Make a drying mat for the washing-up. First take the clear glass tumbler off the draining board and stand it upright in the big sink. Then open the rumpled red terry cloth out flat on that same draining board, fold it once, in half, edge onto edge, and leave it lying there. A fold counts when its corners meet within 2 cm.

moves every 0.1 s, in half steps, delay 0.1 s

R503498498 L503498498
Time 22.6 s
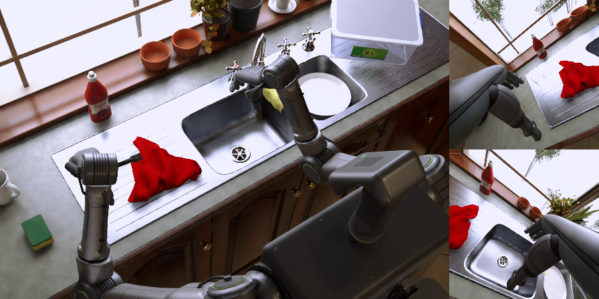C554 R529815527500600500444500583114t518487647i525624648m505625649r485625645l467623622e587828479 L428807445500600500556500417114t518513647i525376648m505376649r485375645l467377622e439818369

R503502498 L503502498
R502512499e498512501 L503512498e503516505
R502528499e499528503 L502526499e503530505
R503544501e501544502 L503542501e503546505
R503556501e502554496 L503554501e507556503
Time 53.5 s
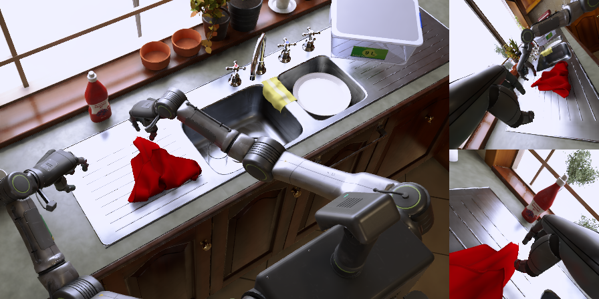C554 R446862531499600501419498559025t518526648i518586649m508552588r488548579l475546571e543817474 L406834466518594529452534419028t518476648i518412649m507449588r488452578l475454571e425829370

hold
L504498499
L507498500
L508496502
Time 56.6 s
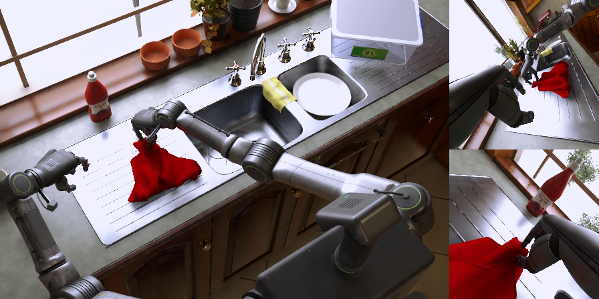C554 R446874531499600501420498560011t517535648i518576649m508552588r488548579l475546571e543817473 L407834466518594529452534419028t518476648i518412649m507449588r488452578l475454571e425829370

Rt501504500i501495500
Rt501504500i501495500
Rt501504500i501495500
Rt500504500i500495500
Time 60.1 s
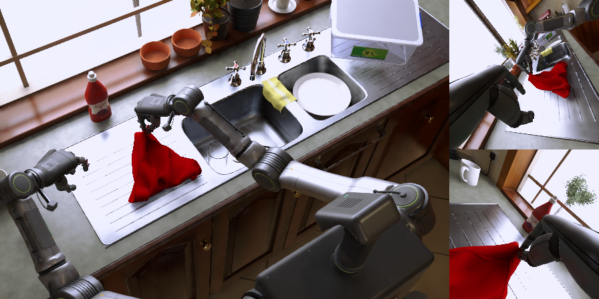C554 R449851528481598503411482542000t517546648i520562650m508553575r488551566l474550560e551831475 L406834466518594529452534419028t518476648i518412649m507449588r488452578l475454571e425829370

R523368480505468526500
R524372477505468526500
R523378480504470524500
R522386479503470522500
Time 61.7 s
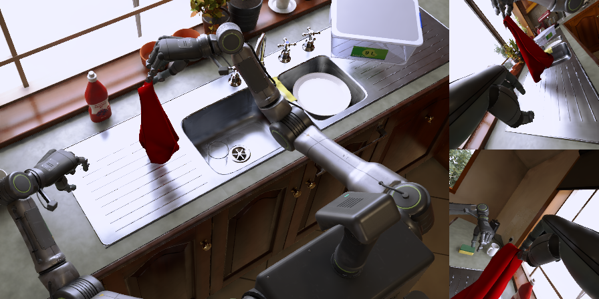C554 R460777513439577485425437482000t517546648i520562650m508553575r488552566l474550560e563810498 L406834466518594529452534419028t518476648i518412649m507449588r488452578l475454571e425829370

hold
Rt506540480
hold
hold
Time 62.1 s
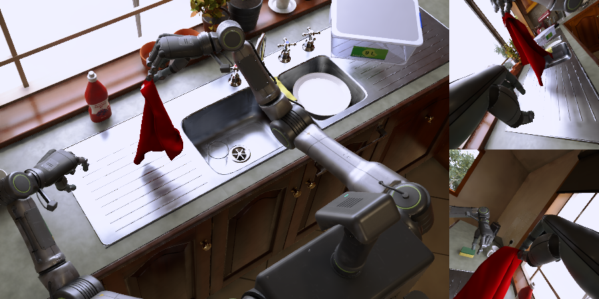C554 R460775513438577484425436481000t517546648i520561650m508553575r488552566l474550560e564809498 L406834466518594529452534419028t518476648i518412649m507449588r488452578l475454571e425829370

hold
R506498498
R507498500
hold
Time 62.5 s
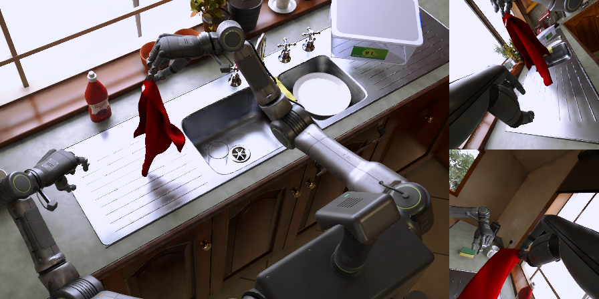C554 R460775513438577484425436481000t517546648i520561650m508553575r488552566l474550560e564809498 L406834466518594529452534419028t518476648i518412649m507449588r488452578l475454571e425829370

hold
hold
hold
hold
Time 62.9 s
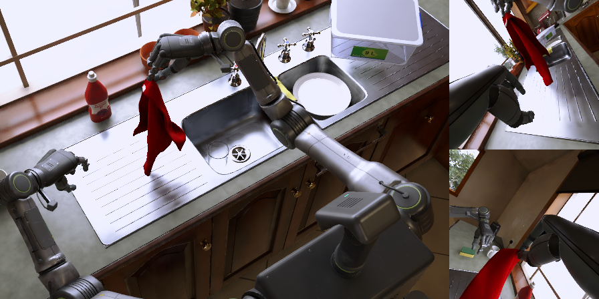C554 R461775513438577484426436481000t517546648i520561650m508553575r488552566l474550560e564809498 L406834466518594529452534419028t518476648i518412649m507449588r488452578l475454571e425829370

hold
hold
hold
hold
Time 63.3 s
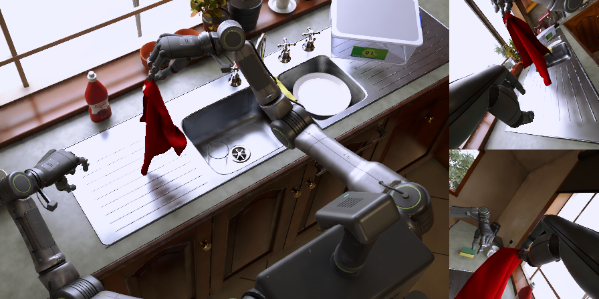C554 R461775513438577484425436481000t517546648i520561650m508553575r488552566l474550560e564809498 L406834466518594529452534419028t518476648i518412649m507449588r488452578l475454571e425829370

hold
hold
hold
hold
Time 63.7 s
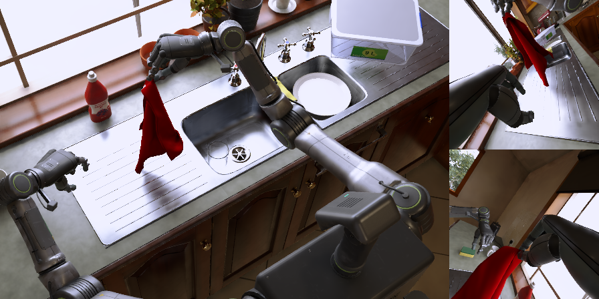C554 R461775513438577484425436481000t517546648i520561650m508553575r488552566l474550560e564809498 L406834466518594529452534419028t518476648i518412649m507449588r488452578l475454571e425829370

hold
hold
hold
hold
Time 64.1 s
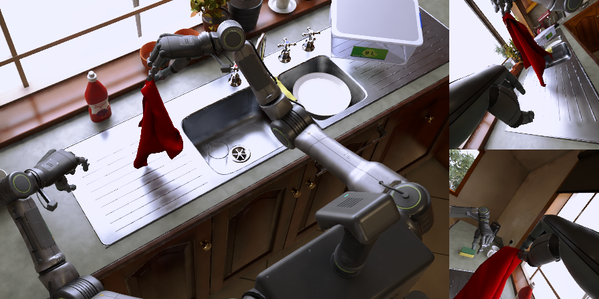C554 R461775513438577484425436481000t517546648i520561650m508553575r488552566l474550560e564809498 L406834466518594529452534419028t518476648i518412649m507449588r488452578l475454571e425829370

hold
hold
hold
hold
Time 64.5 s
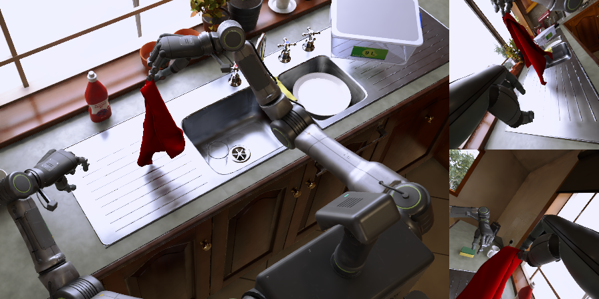C554 R461775513438577484425436481000t517546648i520561650m508553575r488552566l474550560e564809498 L406834466518594529452534419028t518476648i518412649m507449588r488452578l475454571e425829370

hold
hold
hold
hold
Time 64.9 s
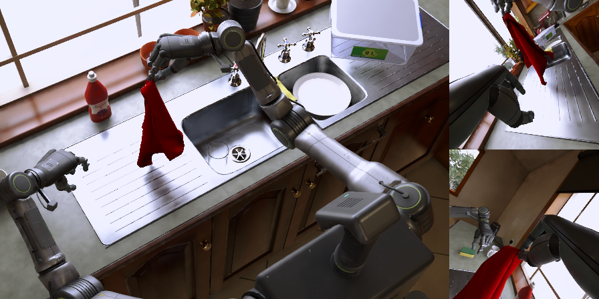C554 R461775513438577484425436481000t516546648i520561650m508553575r488552566l474550560e564809498 L406834466518594529452534419028t518476648i518412649m507449588r488452578l475454571e425829370

hold
hold
hold
hold
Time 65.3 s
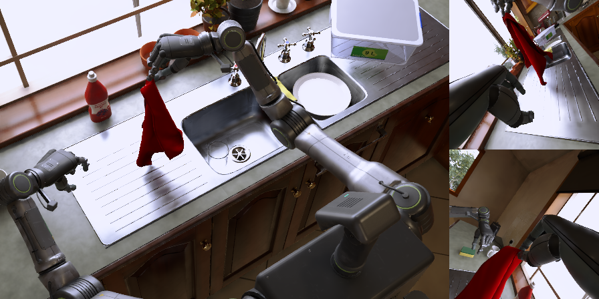C554 R461775513438577484425436481000t516546648i520561650m508553575r488552566l474550560e564809498 L406834466518594529452534419028t518476648i518412649m507449588r488452578l475454571e425829370

hold
hold
hold
hold
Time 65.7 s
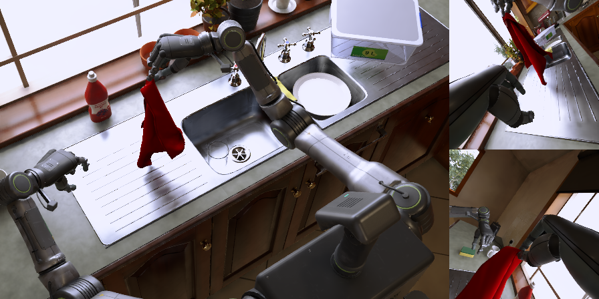C554 R461775513438577484425436481000t516546648i520561650m508553575r488552566l474550560e564809498 L406834466518594529452534419028t518476648i518412649m507449588r488452578l475454571e425829370

hold
hold
hold
hold
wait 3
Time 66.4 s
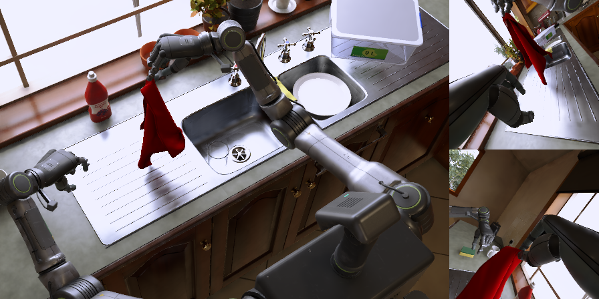C554 R461775513438577484425436481000t516546648i520561650m508553575r488552566l474550560e564809498 L406834466518594529452534419028t518476648i518412649m507449588r488452578l475454571e425829370

hold
hold
hold
hold
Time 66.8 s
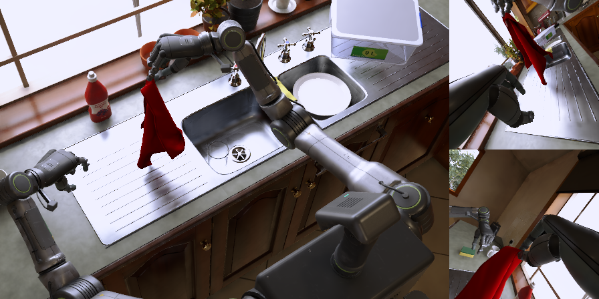C554 R461775513438577484426436481000t516546648i520561650m508553575r488552566l474550560e564809498 L406834466518594529452534419028t518476648i518412649m507449588r488452578l475454571e425829370

hold
hold
hold
hold
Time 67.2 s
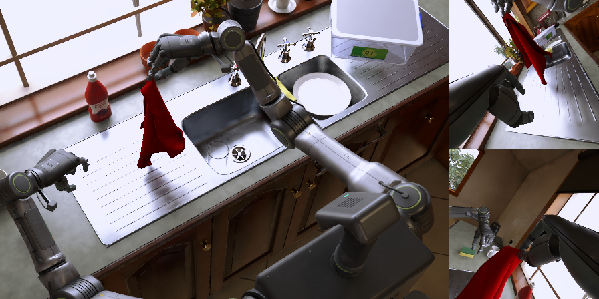C554 R461775513438577484425436481000t516546648i520561650m508553575r488552566l474550560e564809498 L406834466518594529452534419028t518476648i518412649m507449588r488452578l475454571e425829370

hold
hold
hold
hold
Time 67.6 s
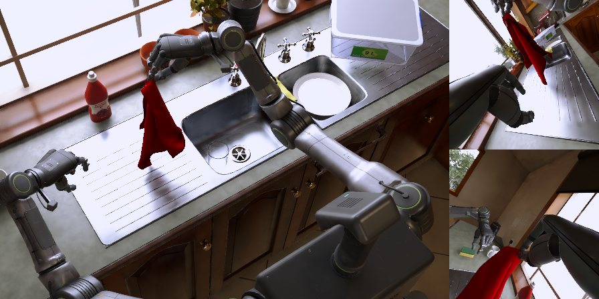C554 R461775513438577484425436481000t516546648i520561650m508553575r488552566l474550560e564809498 L406834466518594529452534419028t518476648i518412649m507449588r488452578l475454571e425829370

hold
hold
hold
hold
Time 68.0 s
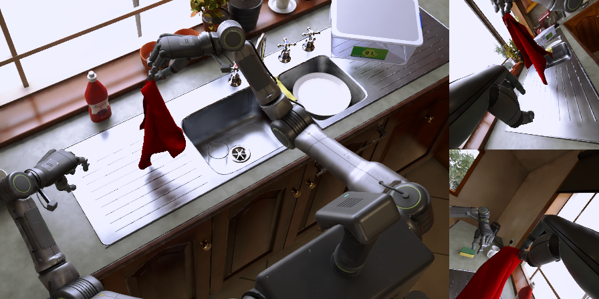C554 R461775513438577484425436481000t516547648i520561650m508553575r488552566l474550560e564809498 L406834466518594529452534419028t518476648i518412649m507449588r488452578l475454571e425829370

hold
hold
hold
hold
